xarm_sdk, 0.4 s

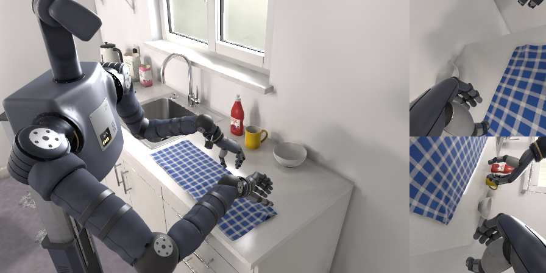R 598 64 1058, 78 11 -61, -21 97 -9, 34, tips 15 22 125, 21 71 125, 4 71 125, -12 72 121, -28 74 109. L 470 301 1012, 0 7 -100, -100 -9 0, 34, tips 15 -22 124, 21 -71 125, 4 -71 125, -12 -72 121, -28 -74 109. Camera 498 -744 1789, -11 85 -52, 99 11 -3
right.set_servo_cartesian([598.3, 63.9, 1058.1, -171.3, 51.6, -161.0])
right.set_gripper_position(304)
right.move_thumb(15.2, 22.0, 124.9)
right.move_index(21.1, 71.3, 125.1)
right.move_middle(3.7, 71.3, 125.1)
right.move_ring(-12.5, 71.8, 121.5)
right.move_little(-27.5, 73.6, 109.4)
left.set_servo_cartesian([469.9, 300.7, 1011.6, -179.9, 3.8, -85.0])
left.set_gripper_position(302)
left.move_thumb(15.2, -22.2, 124.4)
left.move_index(21.0, -71.3, 125.3)
left.move_middle(4.3, -71.3, 125.1)
left.move_ring(-12.3, -71.5, 121.4)
left.move_little(-27.8, -73.9, 109.3)

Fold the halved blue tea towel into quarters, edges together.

right.set_servo_cartesian([548.8, 41.5, 1015.7, -179.5, 25.4, -177.4])
right.move_index(21.0, 71.4, 125.1)
right.move_ring(-12.4, 72.4, 121.4)
right.move_little(-27.4, 74.3, 109.4)
left.set_gripper_position(307)
left.move_thumb(14.9, -21.8, 124.4)
left.move_index(20.9, -71.5, 125.3)
left.move_middle(4.0, -70.8, 124.5)
left.move_ring(-12.3, -72.2, 122.0)
left.move_little(-27.2, -73.6, 109.7)
